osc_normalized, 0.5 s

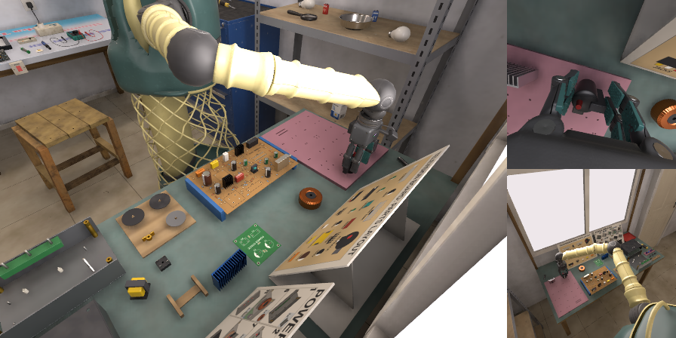R 808 -453 51, 0 0 -100, -55 -84 0, 53. Base. Camera 644 -1177 629, -18 71 -68, 97 24 0

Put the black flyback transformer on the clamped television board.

[0.004, -0.006, 0.059, 0.000, 0.000, 0.000, 0.23, 0.000, 0.000, 0.000]
